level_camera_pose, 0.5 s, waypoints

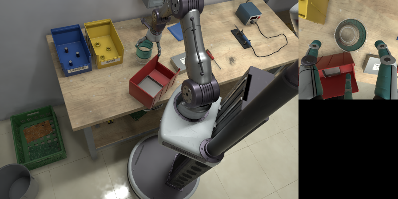R 121 883 842, -7 98 20, 97 3 22, 119, tips 0 -69 123, 59 34 123, -59 34 123. Camera 1052, 11 86 50, 99 -13 0
R530721460493598520597503522119t500500500i500500500m500500500

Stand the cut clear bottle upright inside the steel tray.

R527721468491597523598513484119
